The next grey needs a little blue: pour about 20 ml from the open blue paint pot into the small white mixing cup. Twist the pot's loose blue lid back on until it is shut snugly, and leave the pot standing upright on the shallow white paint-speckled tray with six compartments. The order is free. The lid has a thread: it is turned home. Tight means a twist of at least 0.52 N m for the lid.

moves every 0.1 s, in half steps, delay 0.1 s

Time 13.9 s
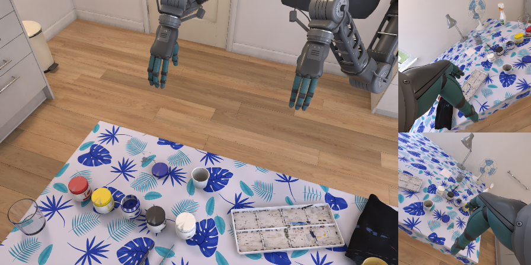C549 R487653443500600500469500405096t515488623i521606624m504606625r487607622e495644547 L578644417500600501532499595096t515512623i521394624m504394625r487393622e650658456

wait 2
Ri501500500r500489501
Ri502500500m501500500r500458494
Rm502500500r502436467
Rr503448447
Ri501500500r502477457
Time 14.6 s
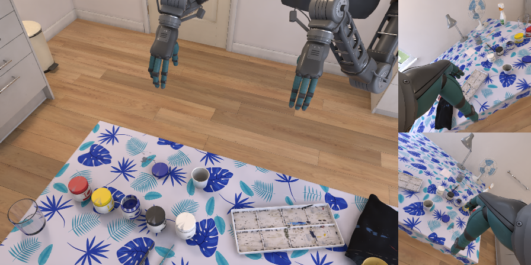C549 R487653443500600500469500405096t515488623i523605624m505606625r488551604e495644547 L578644417500600501532499595096t515512623i521394624m504394625r487393622e650658456

Rr501496478
Rr500499493
Rr500500495
hold
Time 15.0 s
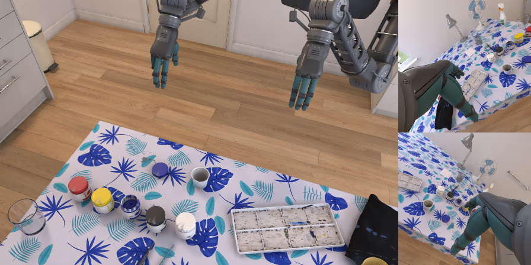C549 R487653443500600500469500405096t515488623i524605624m506606625r490539570e495644547 L578644417500600501532499595096t515512623i521394624m504394625r487393622e650658456

Rr500501498 Li501500500r500511501
Li502500500m501500500r500542494
Lm502500500r502564467
Li502500500r503552448
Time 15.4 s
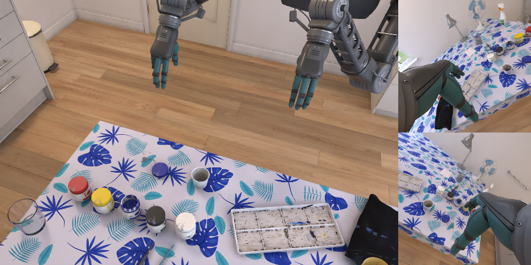C549 R487653443500600500469500405096t515488623i524605624m506606625r490540566e495644547 L578644417500600501532499595096t515512623i522395624m504394625r487422620e650658456

Lr503524455
Lr501503475
Lr500500492
Lr500500496
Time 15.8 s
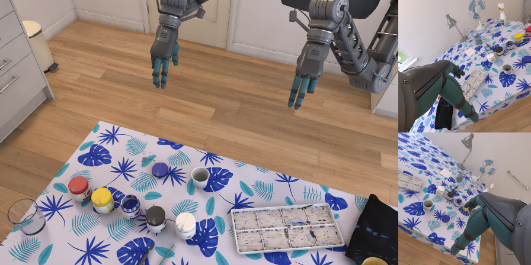C549 R487653443500600500469500405096t515488623i524605624m506606625r490540566e495644547 L578644417500600501532499595096t515512623i524395624m506394625r490460570e650658456

B500496500
B500487500
B500474500
B500460500
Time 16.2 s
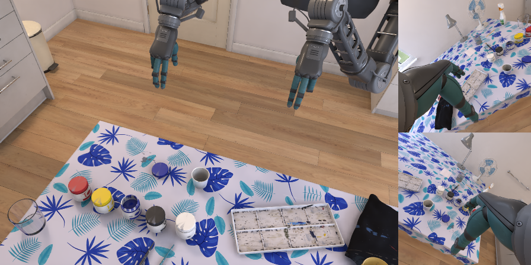C549 R485653444500600500469500405096t515488623i524605624m506606625r490540566e490644549 L576644418500600501532499595096t515512623i524395624m506394625r490460566e646658458

B500449500
B500441500
B500436499
B500434499
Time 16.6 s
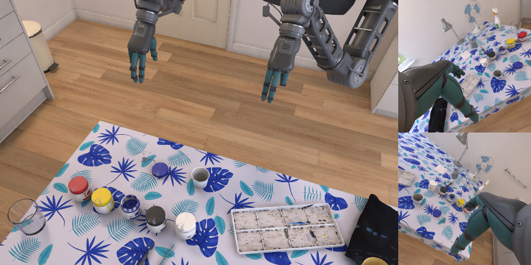C549 R463653451500600500469500405096t515488623i524605624m506606625r490540566e468644556 L555644425500600501532499595096t515512623i524395624m506394625r490460566e623658465

B500435500
B500439500
B500447500
B500457500
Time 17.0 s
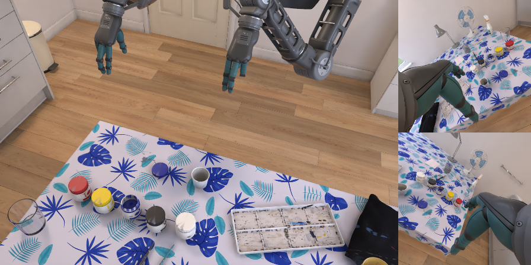C549 R438653460500600500469500405096t515488623i524605624m506606625r490540566e444644564 L529644434500600501532499595096t515512623i524395624m506394625r490460566e599658473

B500468500
B500481500
hold
hold
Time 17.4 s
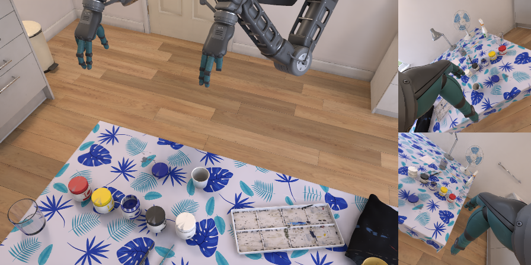C549 R426652464500600500469500405096t515488623i524605624m506606625r490540566e435644567 L517644437500600501532499595096t515512623i524395624m506394625r490460566e590658476

hold
hold
hold
hold
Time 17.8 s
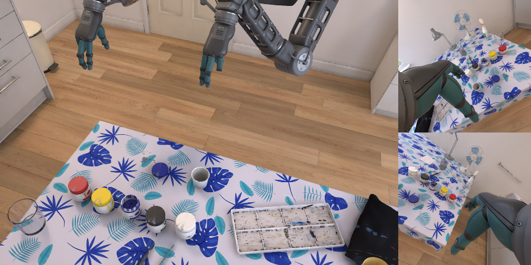C549 R427653463500600500469500405096t515488623i524605624m506606625r490540566e435644567 L518644437500600501532499595096t515512623i524395624m506394625r490460566e590658476

hold
R506500488495506497500t500509501i500488501m500491500 L507498497500504500500t500491501i500508501m500509500e511498491
R512502470488514492500t500512501i500485501m500488500 L515496490500506500500t500488501m500512500e523496481
R525506444479526486500t500513501m500488500 L532492479500512500500t500492501i500507501e545490464
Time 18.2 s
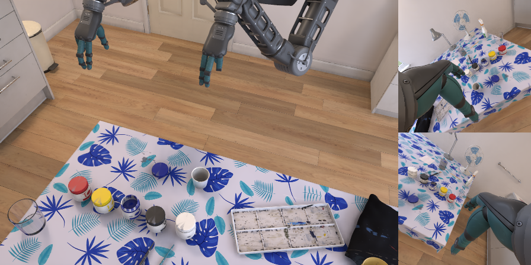C549 R427653462500600499467499405096t515490624i524602625m506604625r490540566e435645567 L518644437500600501533499594096t515510624i524397625m506396625r490460566e591658475

R535508426469536481500t500505500m500495500 L546488471500518500500t500496500i500504500e566484452
R541508413464542478500t500504500m500495500 L558484464499524498500t500492501i500505500m500503500e584478445
R543508409461546477500t500507500i500497500r500500499 L564482461499526498500t500499500i500502500m501500500e594472448
R543510409461546477500t500502500i500499500r501500500 L568482461500526500500e594474460
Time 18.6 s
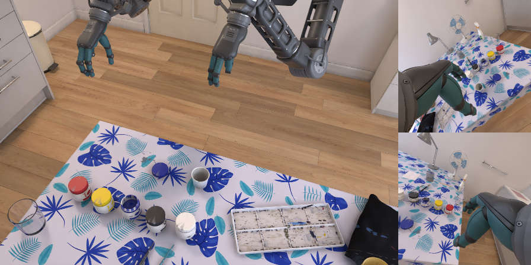C549 R435654445512596475442486420075t515502624i524590625m506592625r490540566e446657555 L529642430501600500546500589077t515498625i524407626m506406625r490460566e609654463

R544510408461546477500i500501500r501500500 L568482461500526500500m500499500e579482477
R544514408463546476500r500500501 L567484459500528500500
R544512408461546477500i500501500r499500500 L566482460500528500500
R546512407461546477500 L567482459500526500500
